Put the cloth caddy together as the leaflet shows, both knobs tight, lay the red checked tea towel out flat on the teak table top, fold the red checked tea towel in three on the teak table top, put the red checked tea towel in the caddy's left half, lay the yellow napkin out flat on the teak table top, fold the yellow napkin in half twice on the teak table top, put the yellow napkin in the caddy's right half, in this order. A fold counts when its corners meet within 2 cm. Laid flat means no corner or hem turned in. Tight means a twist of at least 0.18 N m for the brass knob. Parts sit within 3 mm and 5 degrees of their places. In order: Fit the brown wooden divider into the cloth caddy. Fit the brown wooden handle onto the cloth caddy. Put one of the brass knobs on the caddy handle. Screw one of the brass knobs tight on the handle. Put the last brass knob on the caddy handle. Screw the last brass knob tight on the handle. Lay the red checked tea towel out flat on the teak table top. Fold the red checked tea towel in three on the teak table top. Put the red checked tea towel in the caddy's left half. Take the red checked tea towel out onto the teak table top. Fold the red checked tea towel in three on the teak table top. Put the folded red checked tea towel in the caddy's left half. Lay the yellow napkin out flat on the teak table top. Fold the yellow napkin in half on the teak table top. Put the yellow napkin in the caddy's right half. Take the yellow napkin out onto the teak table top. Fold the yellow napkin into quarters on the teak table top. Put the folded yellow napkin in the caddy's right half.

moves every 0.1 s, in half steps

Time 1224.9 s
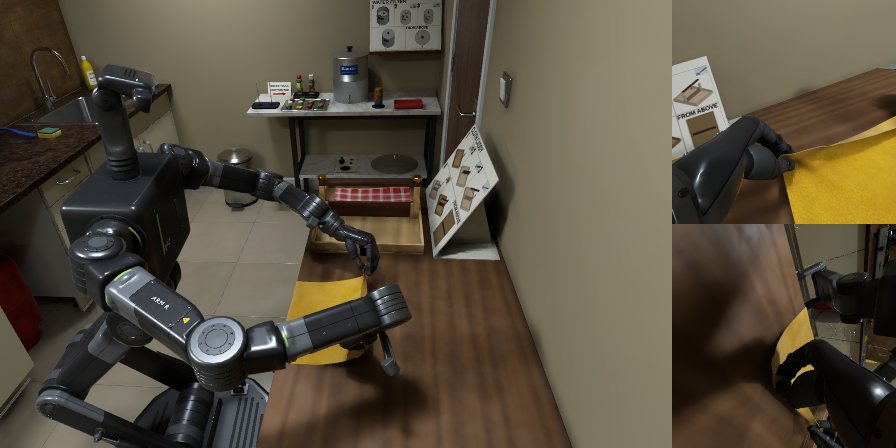C533 R506690433532579552406531511000t515544622i523554624m506554624r490543556l478542551e443641382 L512690496521587456404528510000t515461626i524450626m506450627r490457556l478458551e433668585

hold
hold
hold
hold
hold
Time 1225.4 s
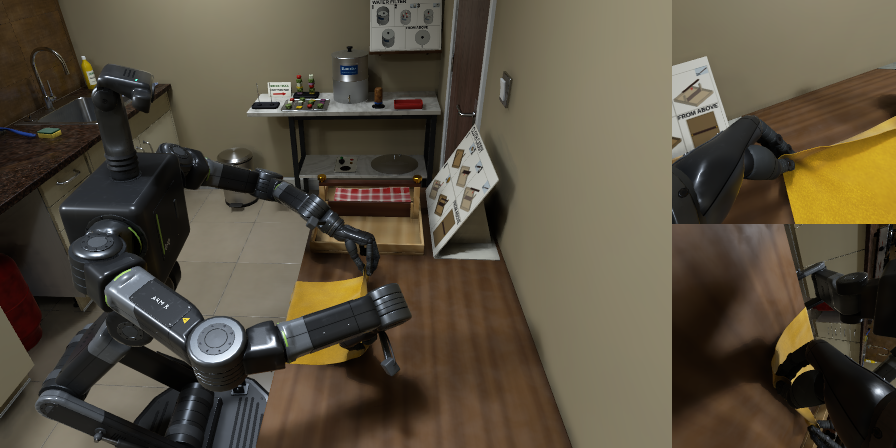C533 R505690433532579552406531511000t515544622i523554624m506554624r490543556l478542551e443641383 L512690496521587456404528510000t515461626i524450626m506450627r490457556l478458551e433668585

hold
hold
hold
hold
hold
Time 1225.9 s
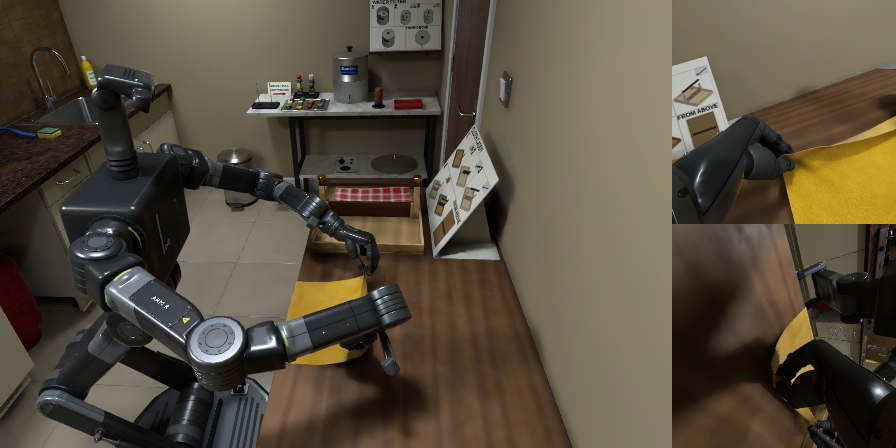C533 R505690433532579552406531511000t515544622i523554624m506554624r490543556l478542551e443641383 L512690496521587456404528510000t515461626i524450626m506450627r490457556l478458551e433668585

hold
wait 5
R500498500 L500498500
R504498500498500499500 L504498500
R510500498496502498500 L509500500499500497500
R514500498495502497500 L513502500
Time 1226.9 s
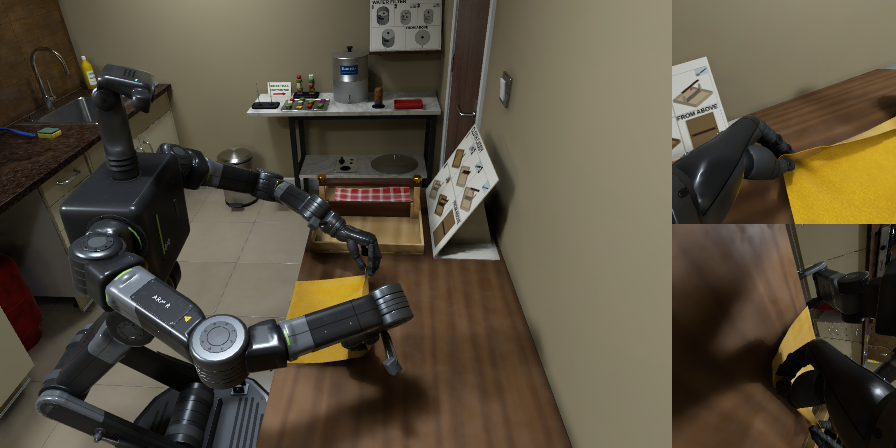C533 R507691432533580551406532511000t515544622i523554624m506554624r490543556l478542551e443641383 L513690496522587456405529510000t515461626i524450626m506450627r490457556l478458551e433668585

R515502497495502497500 L516504499
R514500498494502499500 L518502500499500497500
R514500498494502499500 L516500499
R514500498495502497500 L514500498500500496500
R512500499 L512498499
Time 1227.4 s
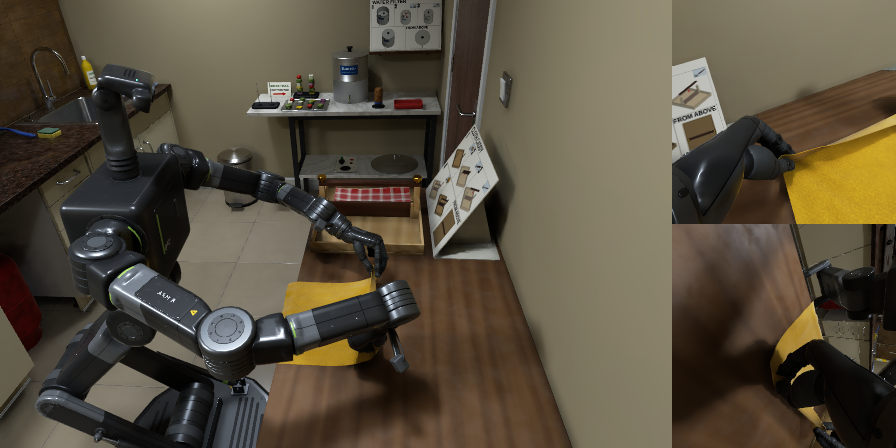C533 R511692432535581547406534511000t515544622i523554624m506554624r490543556l478542551e446640387 L518691496524587456405531510000t515461626i524450626m506450627r490457556l478458551e434668583

R507500499496500498500 L506500501
L502498501
L500498500
hold
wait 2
R491490500 L490492502
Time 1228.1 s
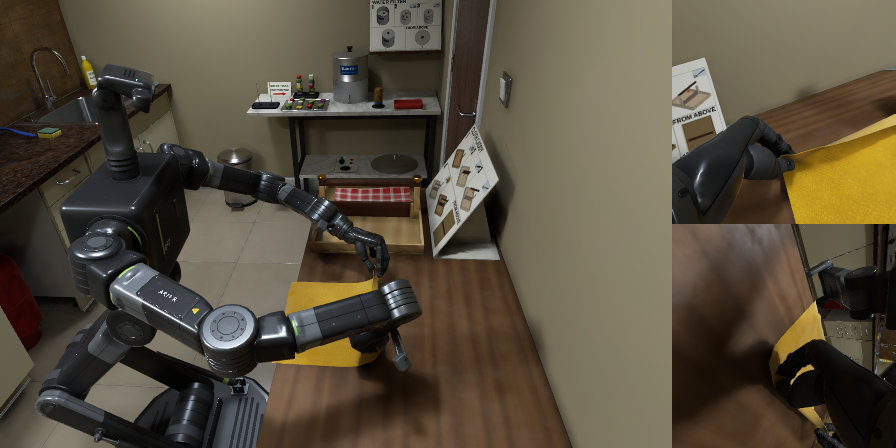C533 R512692432535582546407534510000t515544622i523554624m506554624r490543556l478542551e447640388 L519691496524586456405531510000t515461626i524450626m506450627r490457556l478458551e435668582

R484484501503500499500 L484484501501498503500
R477474501 L476474503500498504500
R470470502503500499500 L471468503500500504500
R464464504504498497500 L465462507501500507500
R460460504505498498500 L461460506501500507500
